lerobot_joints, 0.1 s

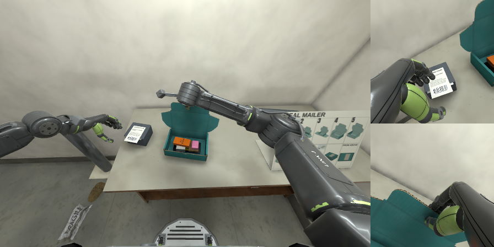R joints 76 14 -73 91 26 -91 74, 598 -12 1061, 24 -3 -97, 96 -12 24, 0, tips 15 37 124, 21 50 125, 4 50 125, -12 50 122, -28 51 109. L joints 99 85 -108 114 87 -35 27, 458 313 1020, 3 -35 -94, -99 14 -8, 58, tips 15 -10 124, 21 -83 125, 4 -83 125, -12 -83 121, -27 -85 109. Torso joints 479. Base. Head 0 46. Camera 104 2 1449, 69 0 -72, 0 -100 0
{"right_j1.pos": 75.8, "right_j2.pos": 14.3, "right_j3.pos": -73.5, "right_j4.pos": 91.0, "right_j5.pos": 26.0, "right_j6.pos": -90.6, "right_j7.pos": 74.0, "right_grip.pos": 0, "right_thumb_x.pos": 15.4, "right_thumb_y.pos": 37.5, "right_thumb_z.pos": 123.9, "right_index_x.pos": 20.5, "right_index_y.pos": 49.7, "right_index_z.pos": 124.9, "right_middle_x.pos": 4.4, "right_middle_y.pos": 50.3, "right_middle_z.pos": 124.7, "right_ring_x.pos": -12.3, "right_ring_y.pos": 49.8, "right_ring_z.pos": 122.0, "right_little_x.pos": -28.3, "right_little_y.pos": 50.8, "right_little_z.pos": 109.5, "left_j1.pos": 98.7, "left_j2.pos": 84.8, "left_j3.pos": -108.3, "left_j4.pos": 114.4, "left_j5.pos": 87.2, "left_j6.pos": -35.1, "left_j7.pos": 27.4, "left_grip.pos": 60, "left_thumb_x.pos": 15.1, "left_thumb_y.pos": -10.3, "left_thumb_z.pos": 124.2, "left_index_x.pos": 21.2, "left_index_y.pos": -82.8, "left_index_z.pos": 125.3, "left_middle_x.pos": 3.8, "left_middle_y.pos": -83.0, "left_middle_z.pos": 125.5, "left_ring_x.pos": -12.2, "left_ring_y.pos": -83.3, "left_ring_z.pos": 121.4, "left_little_x.pos": -27.3, "left_little_y.pos": -85.4, "left_little_z.pos": 109.4, "t1.pos": 479.0, "forward.pos": 0.0, "left.pos": 0.0, "turn_left.pos": 0.0, "pan.pos": 0.1, "tilt.pos": 45.9}

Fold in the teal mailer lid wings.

{"right_j1.pos": 73.9, "right_j2.pos": 15.3, "right_j3.pos": -77.2, "right_j4.pos": 95.6, "right_j5.pos": 16.6, "right_j6.pos": -90.8, "right_j7.pos": 79.3, "right_grip.pos": 0, "right_thumb_x.pos": 18.1, "right_thumb_y.pos": 63.7, "right_thumb_z.pos": 112.1, "right_index_x.pos": 19.4, "right_index_y.pos": 34.3, "right_index_z.pos": 117.6, "right_middle_x.pos": 4.6, "right_middle_y.pos": 46.5, "right_middle_z.pos": 122.9, "right_ring_x.pos": -11.3, "right_ring_y.pos": 44.8, "right_ring_z.pos": 119.0, "right_little_x.pos": -25.2, "right_little_y.pos": 47.7, "right_little_z.pos": 108.4, "left_j1.pos": 98.7, "left_j2.pos": 84.7, "left_j3.pos": -108.3, "left_j4.pos": 114.2, "left_j5.pos": 87.3, "left_j6.pos": -35.1, "left_j7.pos": 27.4, "left_grip.pos": 60, "left_thumb_x.pos": 15.4, "left_thumb_y.pos": -10.4, "left_thumb_z.pos": 124.3, "left_index_x.pos": 21.2, "left_index_y.pos": -82.8, "left_index_z.pos": 125.3, "left_middle_x.pos": 3.8, "left_middle_y.pos": -83.6, "left_middle_z.pos": 125.5, "left_ring_x.pos": -12.1, "left_ring_y.pos": -83.2, "left_ring_z.pos": 121.4, "left_little_x.pos": -27.3, "left_little_y.pos": -84.8, "left_little_z.pos": 109.3, "t1.pos": 478.9, "forward.pos": 0.0, "left.pos": -0.1, "turn_left.pos": 0.0, "pan.pos": 0.2, "tilt.pos": 45.8}
